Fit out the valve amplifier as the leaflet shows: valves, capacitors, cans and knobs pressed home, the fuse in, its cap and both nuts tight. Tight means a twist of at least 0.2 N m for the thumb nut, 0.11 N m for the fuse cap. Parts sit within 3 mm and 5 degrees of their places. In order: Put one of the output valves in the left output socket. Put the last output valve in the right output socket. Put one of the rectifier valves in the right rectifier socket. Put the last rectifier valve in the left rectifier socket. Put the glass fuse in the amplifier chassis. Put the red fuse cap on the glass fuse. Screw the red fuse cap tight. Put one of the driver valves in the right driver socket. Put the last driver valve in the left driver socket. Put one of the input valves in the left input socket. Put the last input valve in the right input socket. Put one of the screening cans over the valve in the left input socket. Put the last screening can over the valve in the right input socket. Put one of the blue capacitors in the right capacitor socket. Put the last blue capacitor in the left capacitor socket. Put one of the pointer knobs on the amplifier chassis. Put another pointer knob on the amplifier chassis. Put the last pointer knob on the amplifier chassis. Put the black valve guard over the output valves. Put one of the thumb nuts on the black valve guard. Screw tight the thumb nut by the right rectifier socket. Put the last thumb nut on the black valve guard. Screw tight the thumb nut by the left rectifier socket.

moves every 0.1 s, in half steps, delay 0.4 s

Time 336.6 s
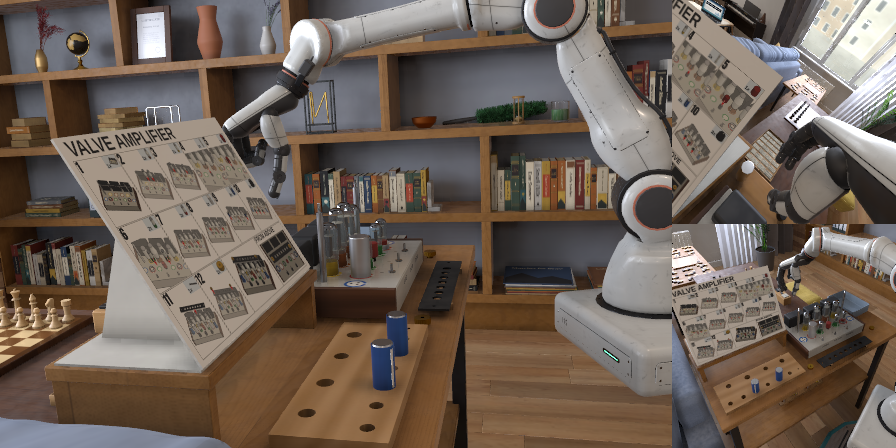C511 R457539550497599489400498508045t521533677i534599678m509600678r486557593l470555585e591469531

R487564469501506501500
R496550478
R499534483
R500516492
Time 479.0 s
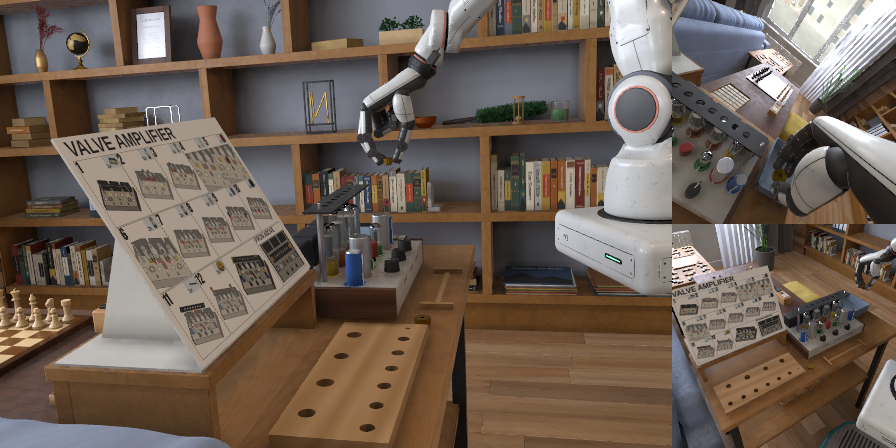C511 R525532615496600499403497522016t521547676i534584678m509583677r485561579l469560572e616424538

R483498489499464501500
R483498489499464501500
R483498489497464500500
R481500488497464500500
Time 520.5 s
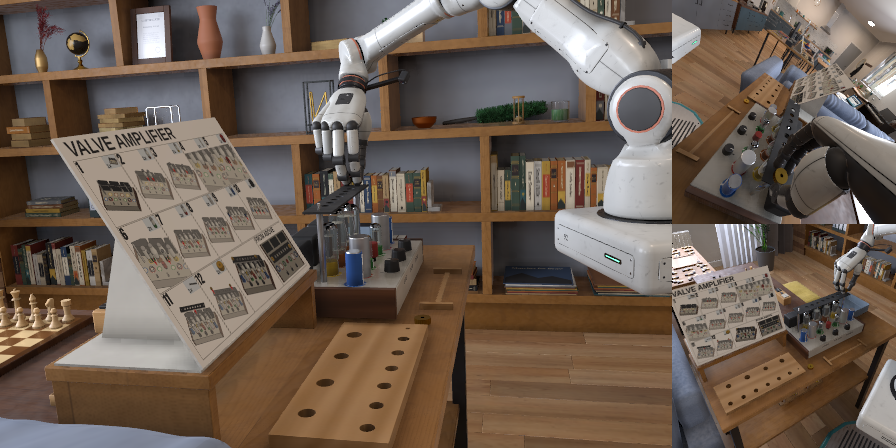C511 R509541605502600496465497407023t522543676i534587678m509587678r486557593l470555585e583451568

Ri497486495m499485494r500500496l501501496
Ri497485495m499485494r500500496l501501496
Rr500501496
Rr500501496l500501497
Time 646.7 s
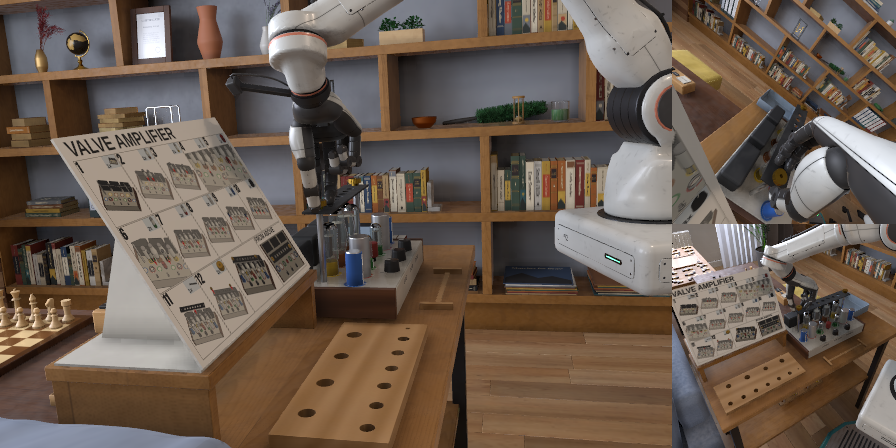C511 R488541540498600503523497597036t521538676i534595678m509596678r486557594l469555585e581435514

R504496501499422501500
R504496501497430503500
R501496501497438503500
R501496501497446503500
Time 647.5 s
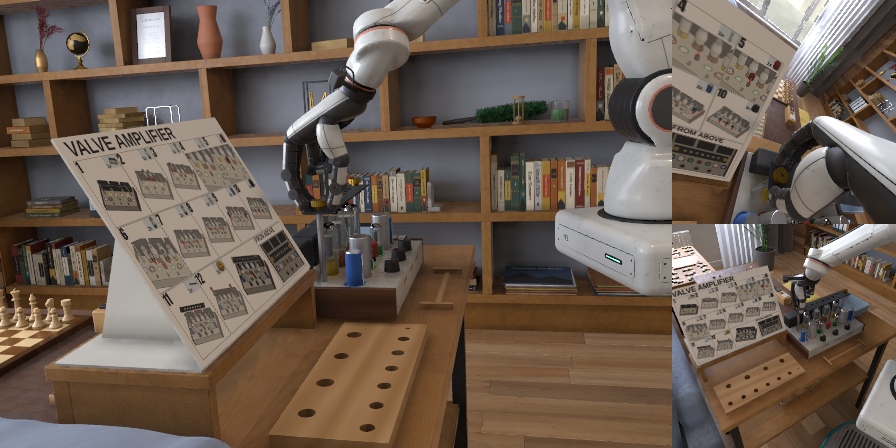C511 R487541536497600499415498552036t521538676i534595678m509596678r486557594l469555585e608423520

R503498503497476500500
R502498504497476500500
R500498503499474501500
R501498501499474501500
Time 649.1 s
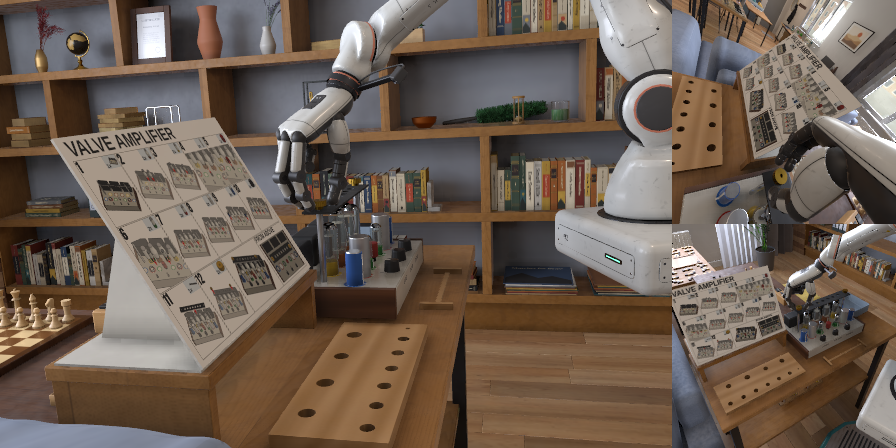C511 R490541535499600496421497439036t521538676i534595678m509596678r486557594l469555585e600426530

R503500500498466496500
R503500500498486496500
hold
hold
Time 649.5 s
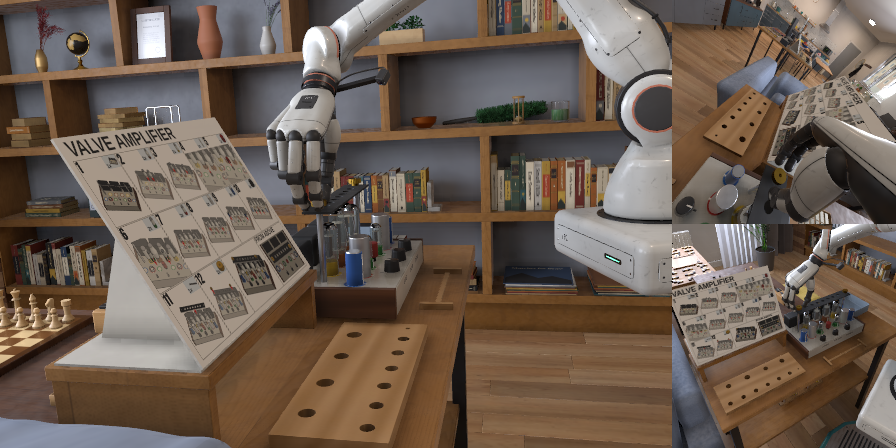C511 R490541535500600496463497407036t521538676i534595678m509596678r486557594l469555585e586434536

hold
R503498500500500500500t500504500i500495500m500495500
hold
Ri500494500m500495500
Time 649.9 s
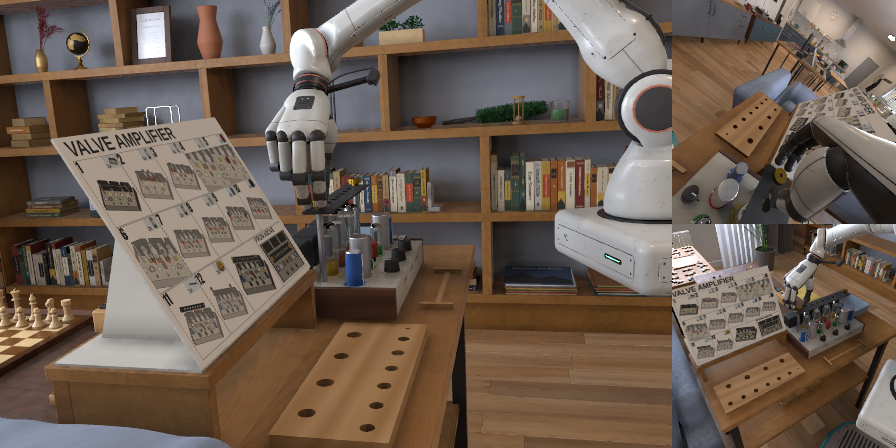C511 R491541536503600496478497403036t521538676i534595678m509596678r486557594l469555585e581437538

Rt500503500i500494500m500495500
Rt500503501i500494500m500495500
Ri500494500m500495500
Rt500504500i499499500m500494500
Rm500500499
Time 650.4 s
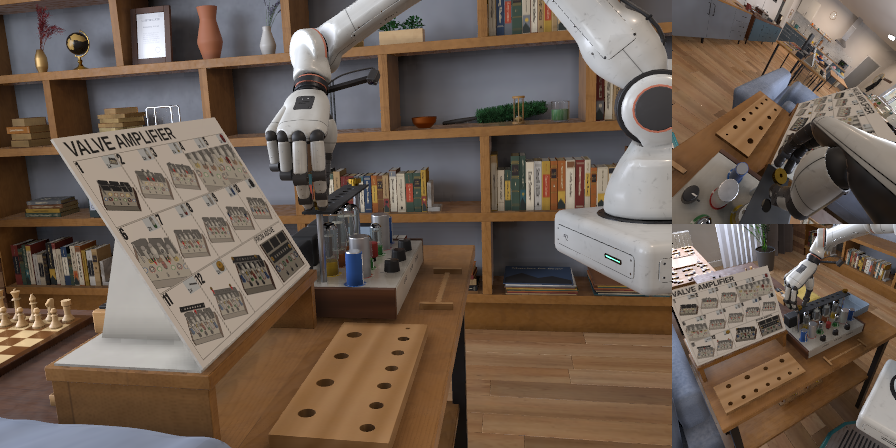C511 R491541536503600496478497403027t522542676i534590678m509591678r486557594l469555585e581437538

Rt501512496i499493497m500495497r500500498l501500498
Rt502522493i498487496m499490495r500500496l501501496
Ri498487496m499489496r500500496
Rr500500496l501501496
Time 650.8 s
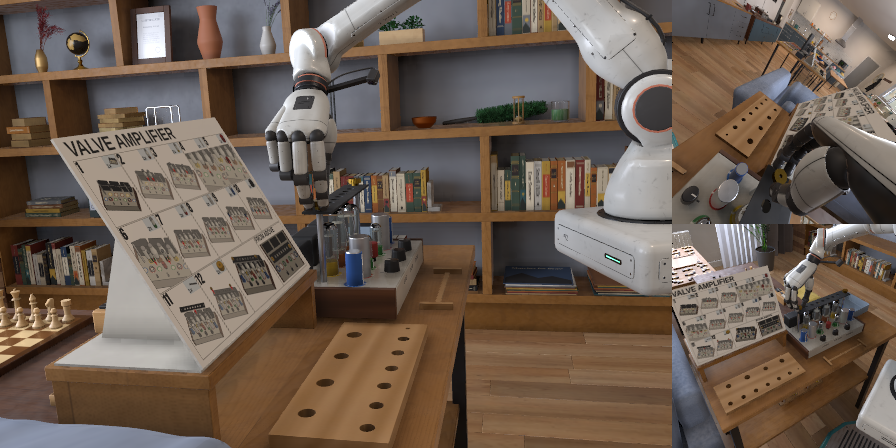C511 R491541535503600496478497403020t522544677i534586679m509585679r486557594l469555585e581437538

Rr500500496l501501496
Rr500501496
Rr500501496l500501497
Rr500501496l500501497
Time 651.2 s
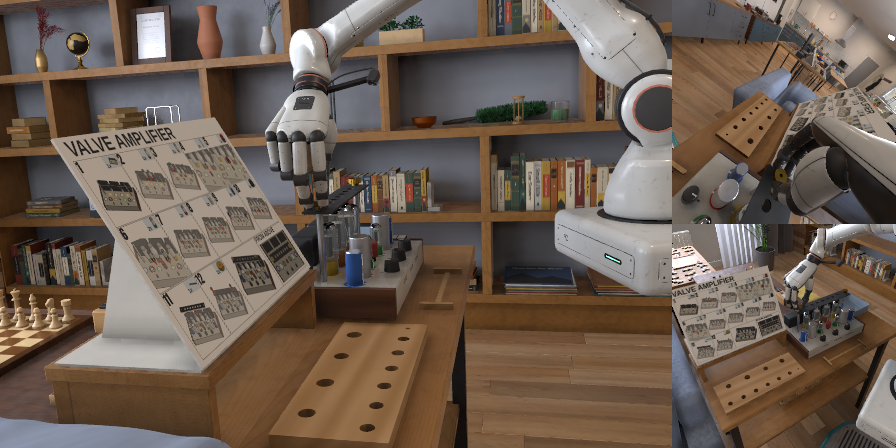C511 R491541535503600496478497403017t521547676i534584678m508585678r486557590l470556581e581437538

hold
Rt502520494r499501497l500501497
R503498500500504500500
R503498500500516500500r499502498l500501498
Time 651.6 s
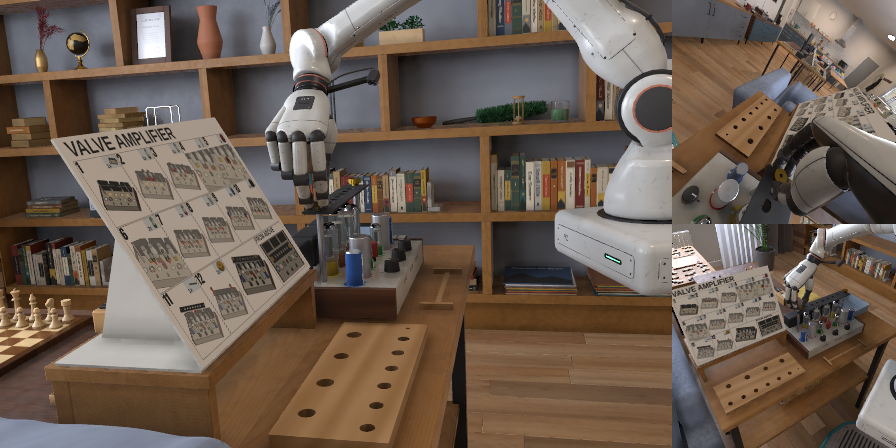C511 R491541535503600496478496403017t521547676i534584678m508585678r486558585l470558576e581437538

R503498500500530500500i498488496r500502498l500501499
R503498500501548501500t503524492i497486495m500489495
R503498500501558501500t503527491i497485495m500487494r500502499
R503498500501562501500t504529490i497484495
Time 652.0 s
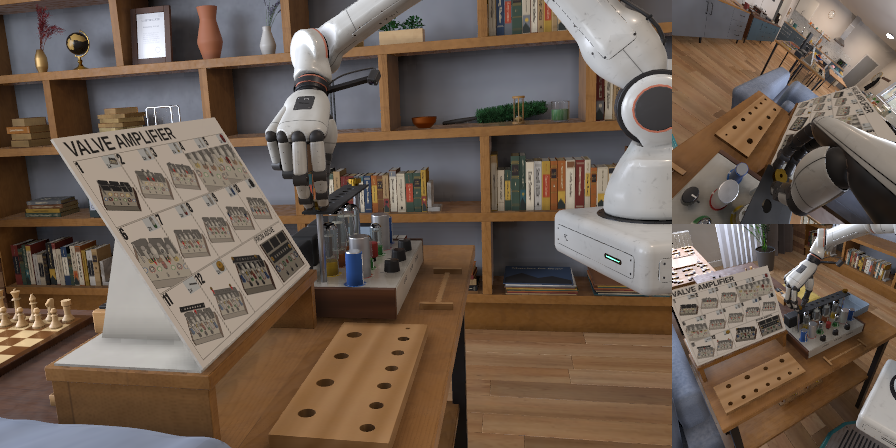C511 R491541535503600496476496403017t521547676i534584678m508585678r486558581l470559573e581437538

R503498500501564501500i497484494
R503498500500564503500m499487494
R504498498500562503500
R503498500503556503500
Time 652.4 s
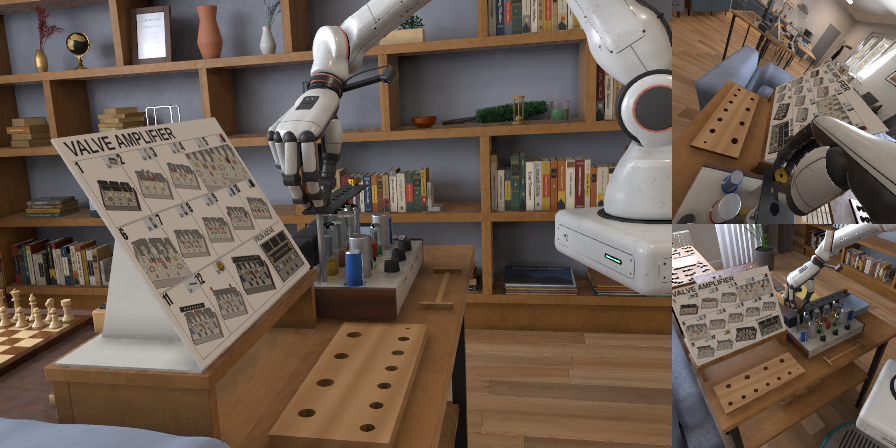C511 R490541535502600495441497419016t521547676i534584678m509584678r486561580l469560572e589432535

R501498499503552503500
R501498499501544501500
R501498499501538501500
R503500500503534500500
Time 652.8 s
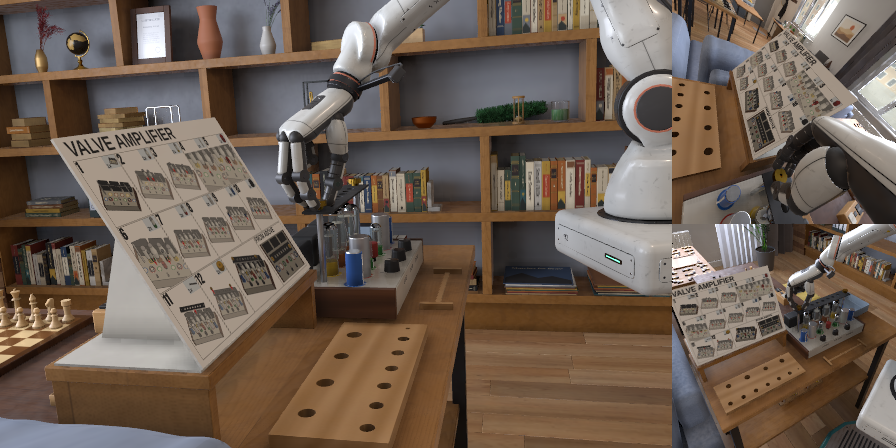C511 R489541535499600494411497455015t520547676i535583678m508584677r486561580l469560572e600426530

R503498500503528500500
R501498499503526500500
R501500499501522501500
R501498501501520501500
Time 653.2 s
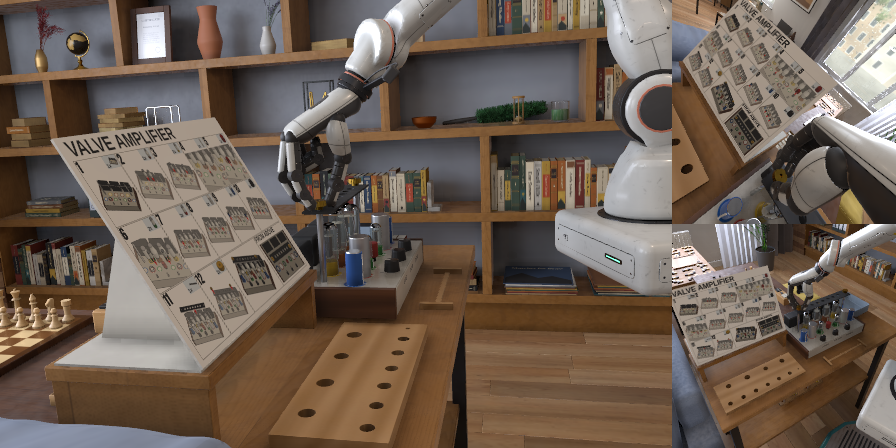C511 R488541535498600495401497487015t520547676i535583678m508584677r486561580l469560572e607424526

R500498500500520500500
R500500500500520500500
R503500500503518500500t506529490
R501500499503518500500
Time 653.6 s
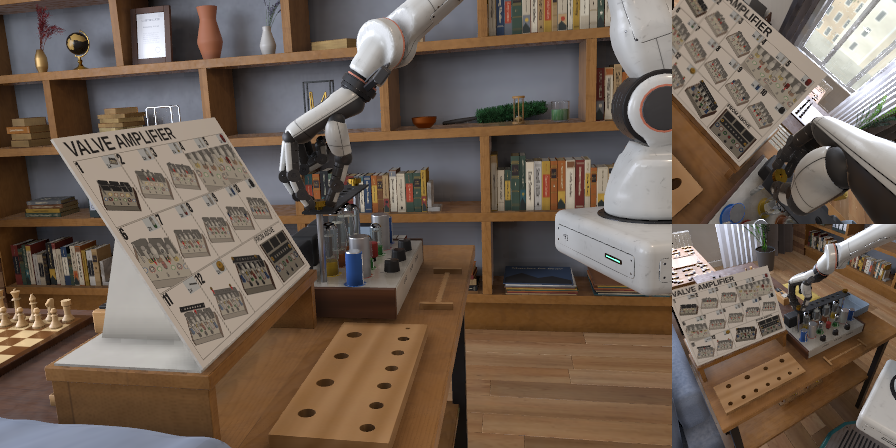C511 R488541536496600496400497506015t520547676i535583678m508584677r486561580l469560572e609423524

R501500499500520500500
R503500500500520500500
R503500500501522499500
R501500499501526499500
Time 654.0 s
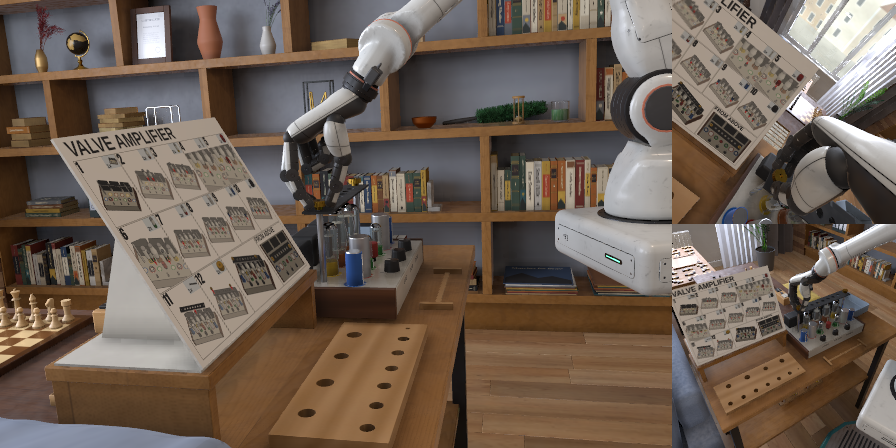C511 R488541536496600497402497519015t520547676i535583678m508584677r486561580l469560572e610423522

R501500499501530499500
R501500499500538500500
R501500499500546500500
R500500500501554499500
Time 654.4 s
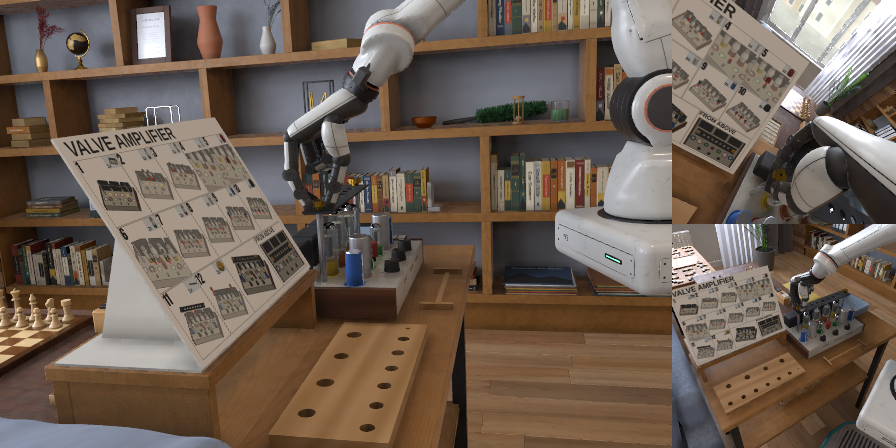C511 R487541536496600498407497536015t521547676i535583678m508584677r486561580l469560572e611423521

R500500500501560499500
R500500500501562499500
R500500500501564499500t506529489i496483494m500489495
R500500500500564497500
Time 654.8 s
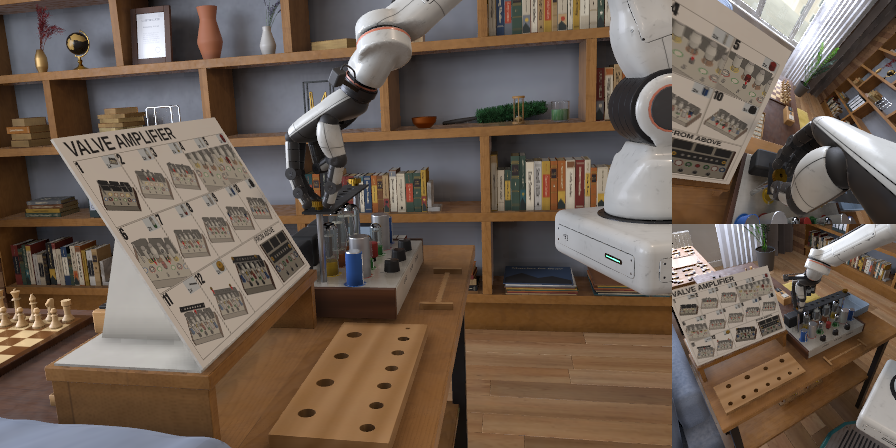C511 R487541537495600498419497559015t521547676i535583678m508584677r486561580l469560572e608423520

R500500500500562497500
R500500500500564497500
R500500500500564497500
R500500500500562497500
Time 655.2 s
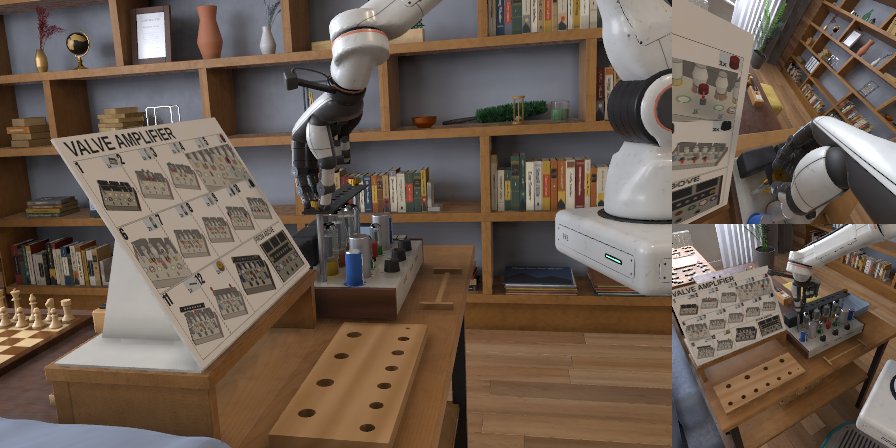C511 R487541538494600501461497592015t521547676i535583678m508583677r486561580l469560572e600426517

R501500501500562497500
R500500503499564499500
R500502503499564499500
R500500503499562499500
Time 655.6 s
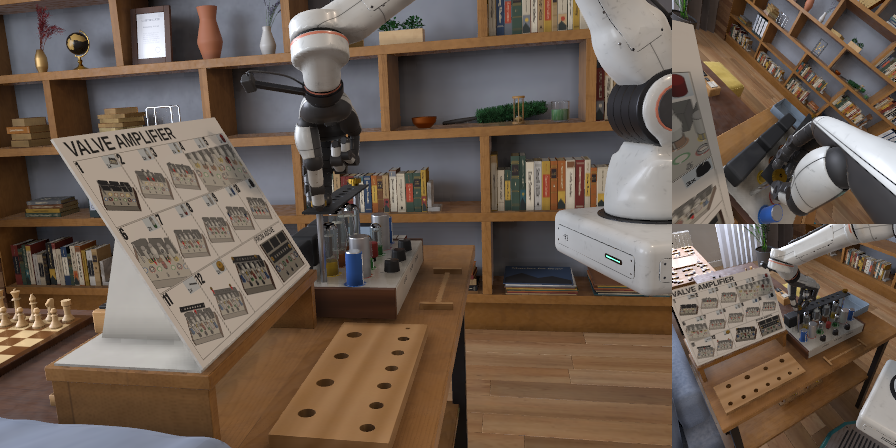C511 R488541539496600504508497600015t521547676i535583678m508583677r486561580l469560572e587431514

R500500503497564497500
R502500504496564499500
R503500503497562500500
R503500503499562499500
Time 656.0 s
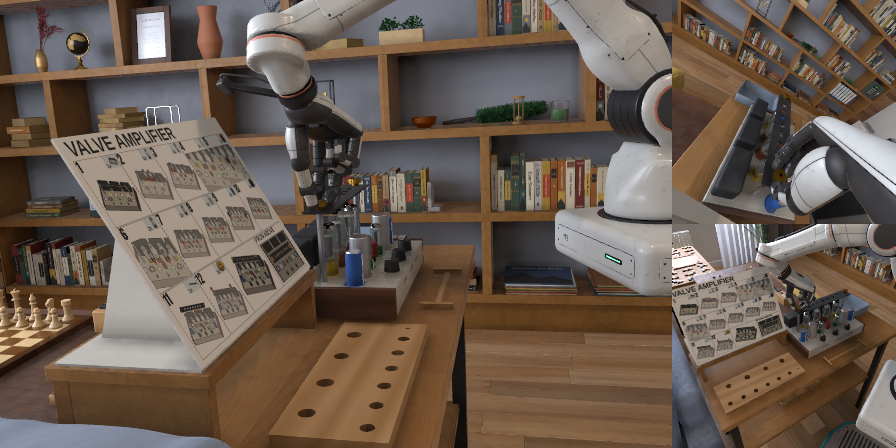C511 R489541540498600506554496584015t521547676i535583678m508583677r486561580l469560572e575440514

R503500503499564499500
R502500504497564500500
R503500503496560502500
R503500503497546500500
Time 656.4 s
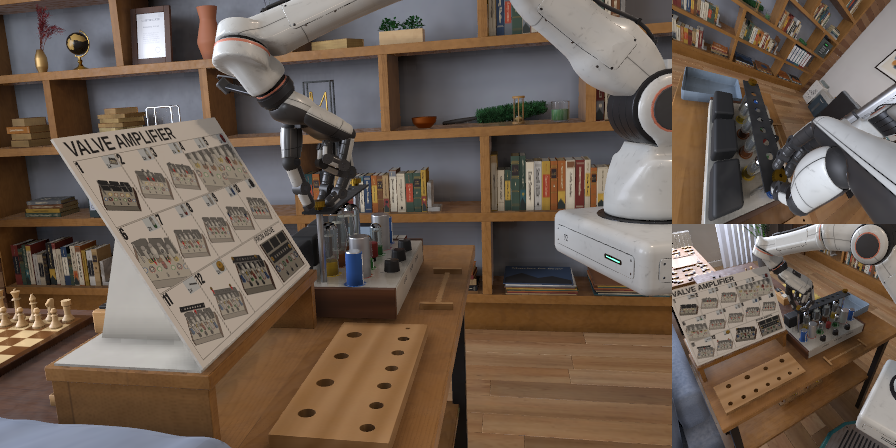C511 R490541540501600506587497549015t521547676i535583678m508583677r486561580l469560572e564449517

R503500503497532500500
R503500503497516500500
hold
hold
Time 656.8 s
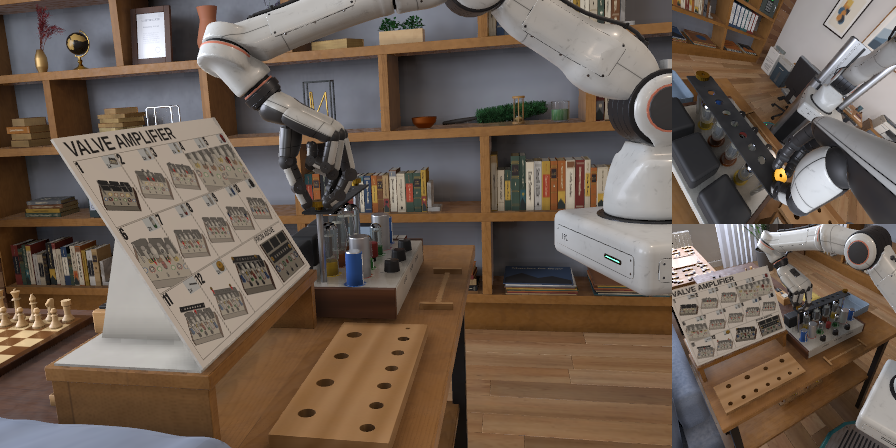C511 R491541539503600505599497510015t521547676i535583678m508583677r486561580l469560572e558456523

Rt507529490i495482493m500490496
hold
hold
hold
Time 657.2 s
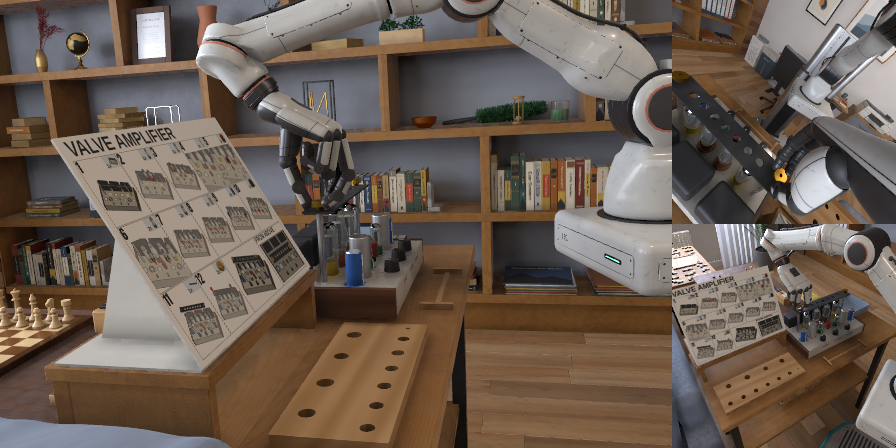C511 R491541539504600504600496495015t521547676i535583678m508583677r486561580l469560572e557458525

hold
hold
hold
hold
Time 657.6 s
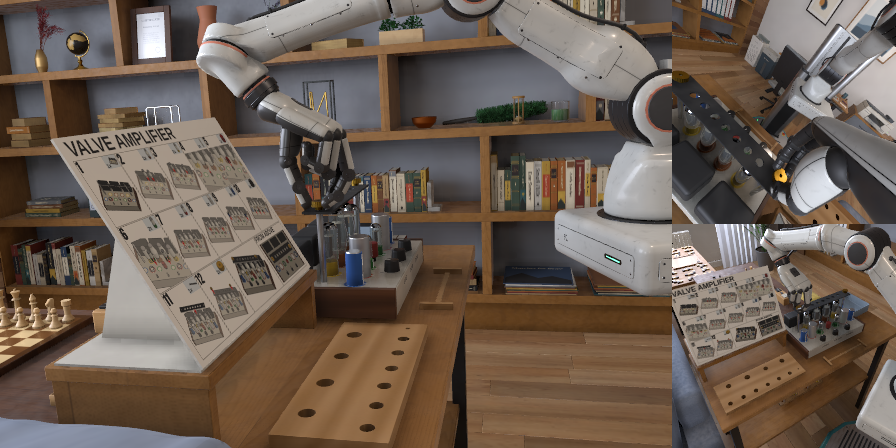C511 R491541539504600504600497495015t522547676i534584678m508583677r486561580l469560572e557458525

hold
hold
hold
hold
Rt505529489m500491496
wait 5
Rt503521493i498487495m500493497
Rt501506499i499496499m500498500
Rt500499500i500501500m500501500
Rt500499500i499502500m500502500
Rt500499500i500502500m500502500
Rt501498500i500502500m500502500
Rt501495500i500508500m500506500r500499502l500499502
Rt500492500i500509500m501510500r500496505l501497504
R503498500t500495500r500497509l501497508
Rt500499500m500504500r500500506l500499505
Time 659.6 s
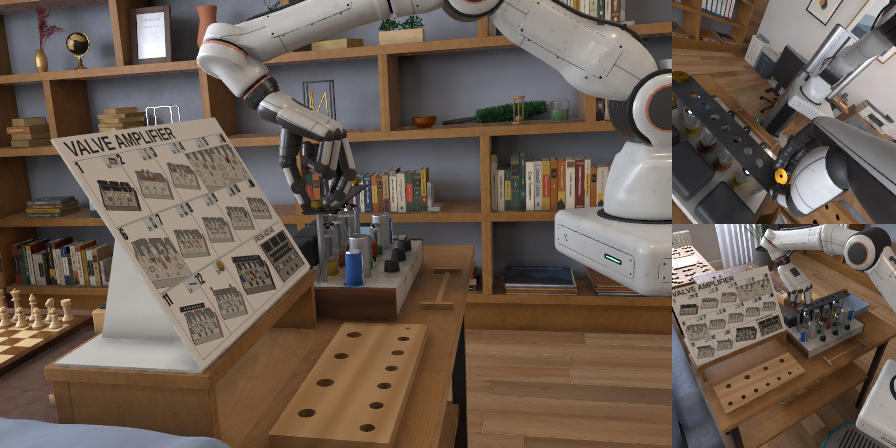C511 R491541539504600504600497495021t521544677i534586678m508586678r486561580l469560572e557458525

Rt500501500r500500504l500499503
Rm500499500r500500503l500500502
Rl501500502
Rr500500503l501500502
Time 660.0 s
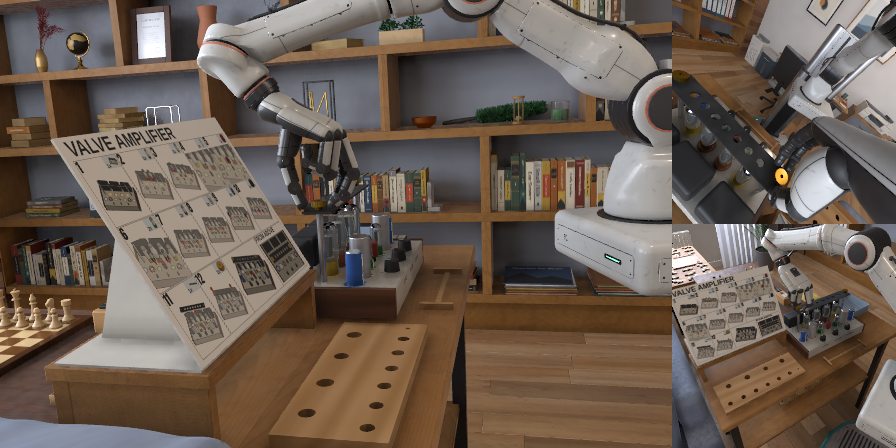C511 R491541540504600504600496495037t521537677i534595678m509595678r486558585l469557577e557458525

Rr500500503l500500502
R503498500500496500500l500500502
R503498500500482500500r500499502l500499502
R501498499500462500500r500499501
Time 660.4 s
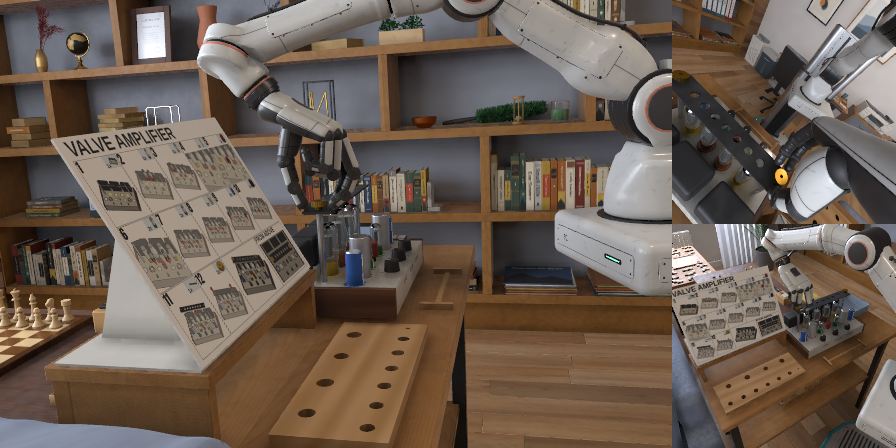C511 R491541540504600504600496495036t522538677i534595678m509595678r486558590l469556581e557458525

R501498499500440500500
R503498500500424500500
R503498500501418501500
R503498500501418501500
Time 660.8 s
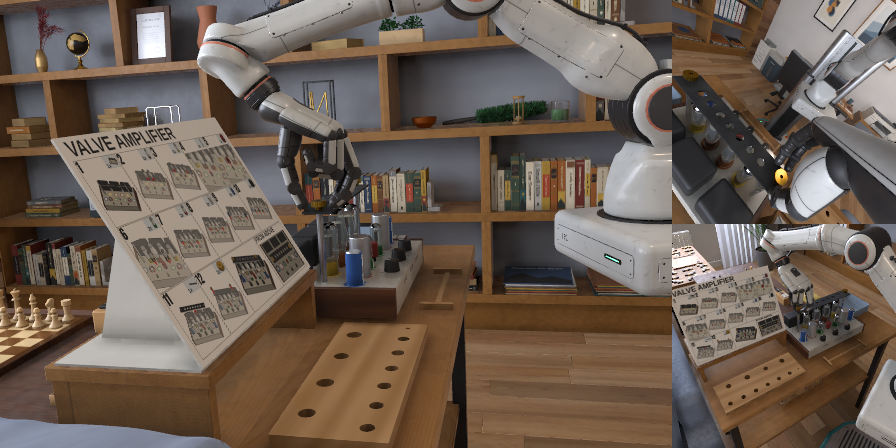C511 R491541540503600504600496506036t522538677i534595678m509595678r486557594l469556584e557457524

R504498498501418501500
R503498500501416501500
R501498499501416501500i500500499
R501498499501418501500
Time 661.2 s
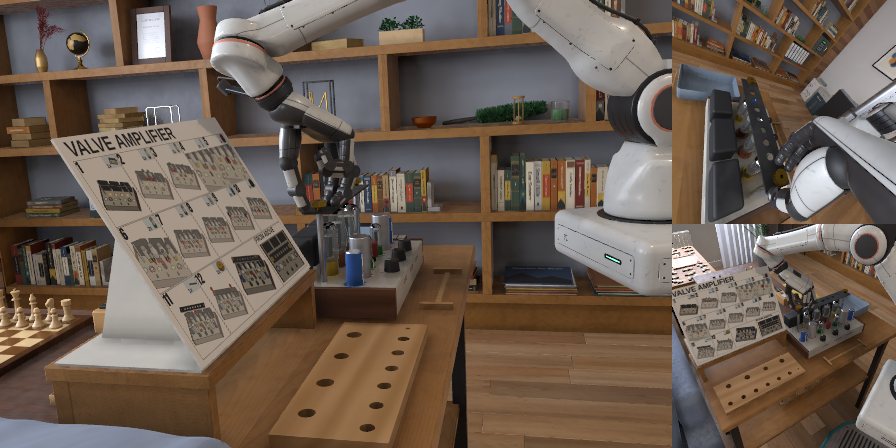C511 R490541540501600504581497559036t522538677i534595678m509595678r486557594l469555585e564449518

R503498500501420501500
R504496501501418501500
R504496501500418503500i500500501
R503496500499418501500
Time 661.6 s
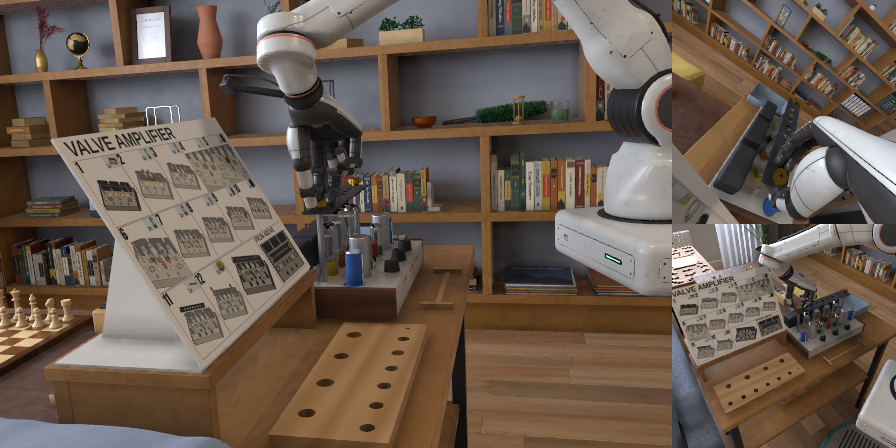C511 R488542540498600504529497596036t522538677i534595678m509595678r486557594l469555585e577437514

R503496500499416501500
R504498501500420503500
R504498501499432504500
R503498500497440503500
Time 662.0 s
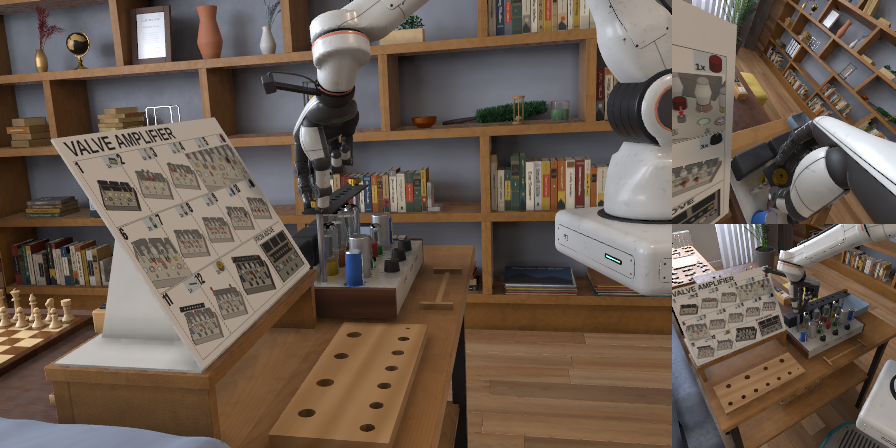C511 R487542539497600502467497594036t522538677i534595678m509595678r486557594l469555585e593428516

R501496501499448501500
R503496503499456501500
R503496503497462503500
R502496504497468503500
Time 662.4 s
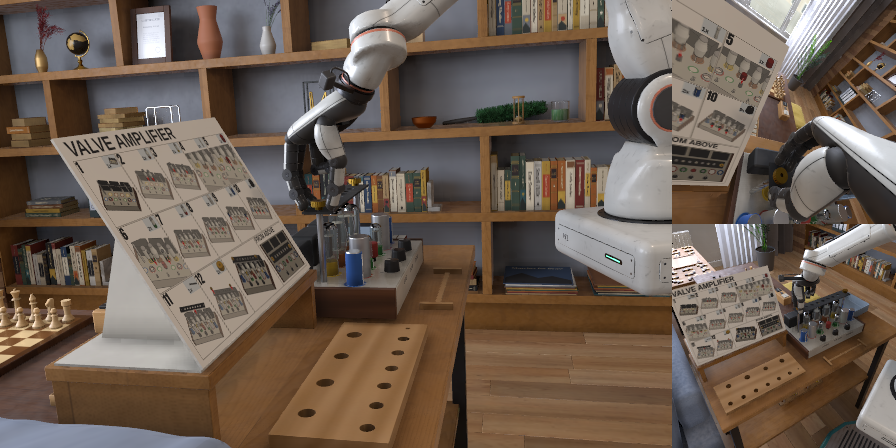C511 R487542537497600500421497561036t522538677i534595678m509595678r486557594l469555585e606424519

R502498504499472501500
R500500503499476501500
R501500501497476500500
R501498501497474500500
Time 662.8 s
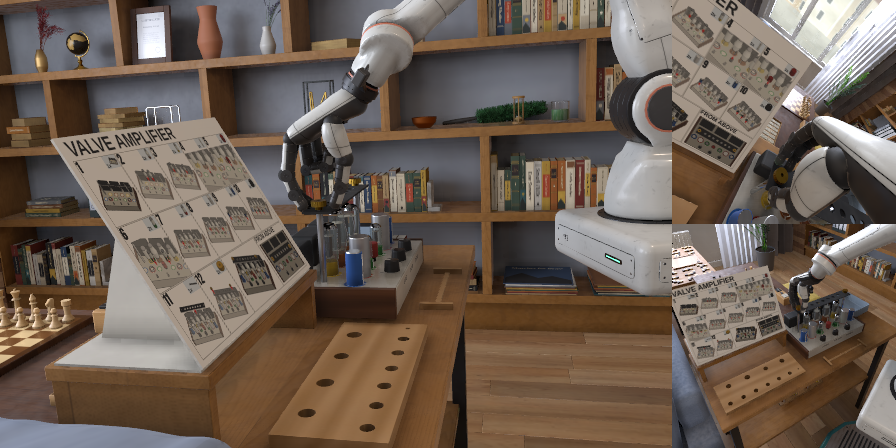C511 R488541536497600498406497534036t522538677i534595678m509595678r486557594l469555585e610423521

R501498501499474501500
R501498501499472501500
R501498501497470500500
R500498500497464500500
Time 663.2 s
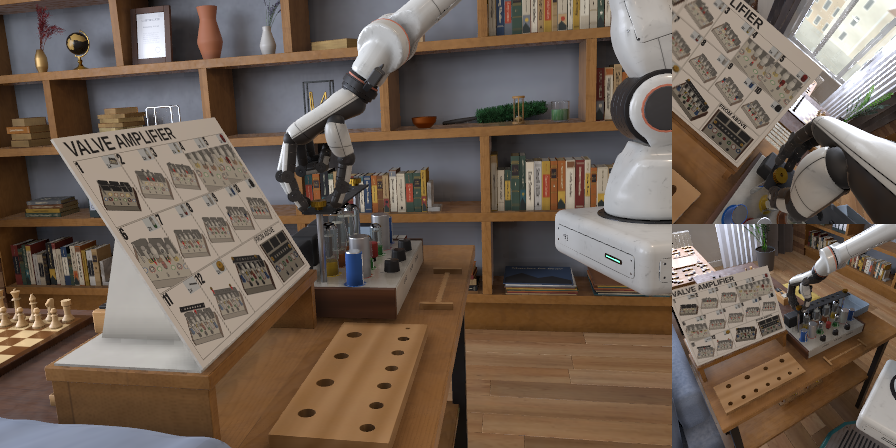C511 R488541536497600497401497512036t522538677i534595678m509595678r486557594l469555585e610423523

R500498500497460500500
R501498501497452500500
R501496501497442500500
R500498503499432499500
